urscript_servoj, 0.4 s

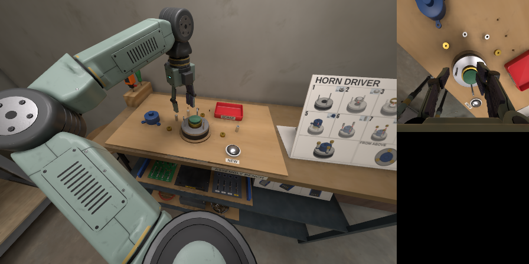R joints -63 115 71 97 62 104 -83, 682 68 146, 1 1 -100, 66 -75 0, 57. Torso joints 554. Base. Camera 237 2 437, 71 1 -70, 2 -100 0
servoj([-1.1016, 2.0123, 1.2347, 1.6856, 1.0897, 1.8186, -1.4419])
rq_move(133)
set_torso([0.554])
set_base([0.000, 0.000, 0.0000])

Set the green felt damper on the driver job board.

servoj([-1.0526, 2.0163, 1.2265, 1.7560, 1.0550, 1.7938, -1.5438])
